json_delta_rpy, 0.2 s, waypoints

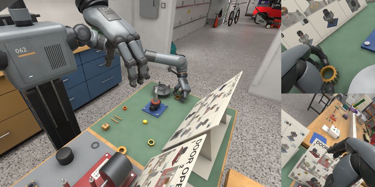R 611 21 404, 0 0 -100, 100 0 0, 96, tips 17 -13 122, 29 106 123, 6 107 125, -18 107 121. L 567 522 1, -14 -28 -95, -92 40 2, 24, tips 17 -19 108, 27 -75 109, 6 -44 66, -13 -41 58. Camera 843 -201 554, -52 64 -57, 78 63 0

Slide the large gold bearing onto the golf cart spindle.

{"right": {"position": {"x": 0.6, "y": 0.1, "z": -0.1}}, "left": {"position": {"x": 1.2, "y": 1.0, "z": 63.6}, "grip": 0.09, "thumb": {"thumb_x": 1.5, "thumb_y": -7.6, "thumb_z": -2.0}, "index": {"index_x": -1.0, "index_y": 7.9, "index_z": -2.9}, "middle": {"middle_x": 0.0, "middle_y": -1.0, "middle_z": -2.2}, "ring": {"ring_x": 0.0, "ring_y": -2.2, "ring_z": -2.0}}}
